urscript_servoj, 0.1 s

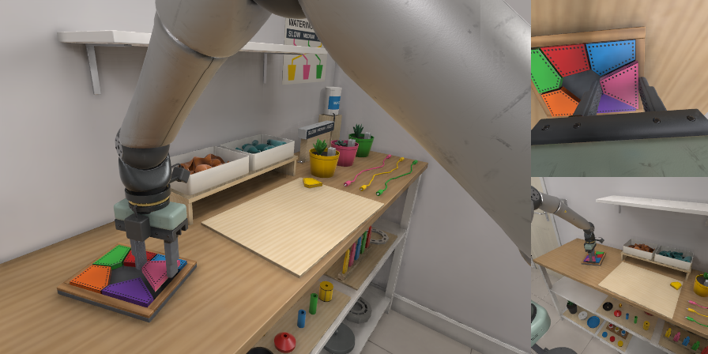R joints -22 44 -24 91 22 50 58, 608 50 47, 0 0 -100, -93 -36 0, 53. Torso joints 500. Base. Camera 178 301 401, 57 -74 -36, -79 -62 3
servoj([-0.3798, 0.7743, -0.4257, 1.5900, 0.3922, 0.8652, 1.0077])
rq_move(132)
set_torso([0.500])
set_base([0.000, 0.000, 0.0000])

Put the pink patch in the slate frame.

servoj([-0.3830, 0.7799, -0.4245, 1.5896, 0.3945, 0.8592, 1.0131])
rq_move(138)
